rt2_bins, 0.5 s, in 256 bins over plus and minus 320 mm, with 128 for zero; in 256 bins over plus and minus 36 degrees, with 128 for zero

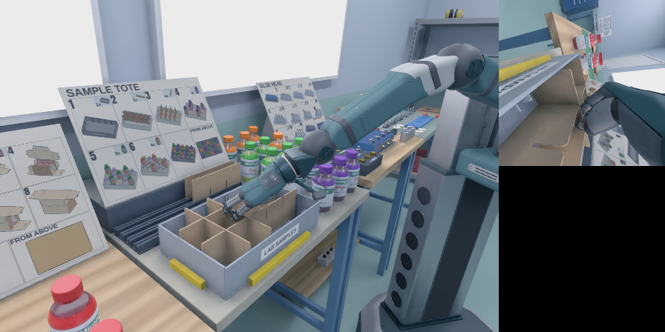R 87 -807 52, -41 -48 -78, 62 -77 15, 0, tips 14 40 124, 22 51 125, 1 53 124. Base. Camera 680 -906 412, -91 20 -37, 20 98 3

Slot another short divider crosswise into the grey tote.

0 128 128 128 128 128 128 219 127 118 130 128 136 130 127 134 129 128 128 128
